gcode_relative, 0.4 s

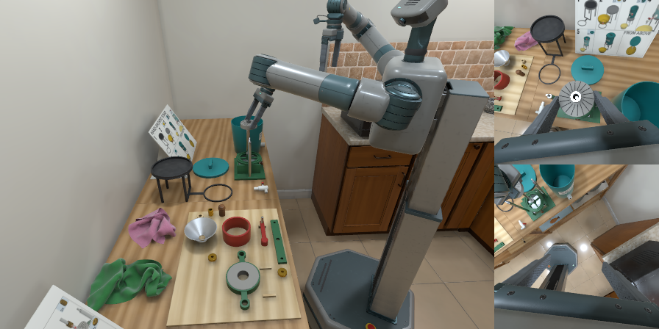R 396 -274 514, 0 0 -100, -19 -98 0, 128. L 682 6 270, 35 35 -87, 72 -70 1, 83. Base. Camera 93 1114 771, 41 -76 -51, -88 -47 -1

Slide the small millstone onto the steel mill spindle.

T2 G91 G1 X0.3 Y0.5 Z-22.4 A0.0 B0.0 C0.0 S72.7
